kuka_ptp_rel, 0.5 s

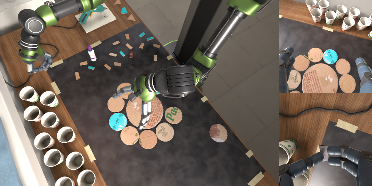R joints -6 63 33 14 -56 160, 849 -118 90, 4 2 -100, -92 -39 -4, 6, tips 0 -12 129, 12 11 130, -12 11 130. L joints 18 28 117 48 -107 100, 640 300 211, 58 8 -81, 17 -99 3, 126, tips 0 75 145, 12 -74 147, -12 -74 147. Torso joints 456. Camera 724 467 831, -23 -30 -93, -84 55 3

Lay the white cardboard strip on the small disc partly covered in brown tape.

R: PTP_REL {A1 -0.27, A2 -5.06, A3 9.59, A4 1.72, A5 -2.73, A6 -2.49}
R: GRIP(4.4)
